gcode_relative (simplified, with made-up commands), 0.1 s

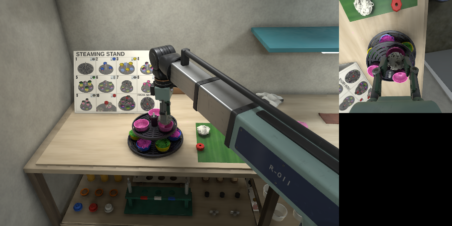R 602 -414 950, 0 0 -100, -21 98 0, 41. Base. Camera 272 268 1456, 35 -76 -55, -91 -40 -3

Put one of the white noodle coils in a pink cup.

G91 G1 X-0.2 Y0.2 Z-0.7 A0.0 B0.0 C0.0 S36.9
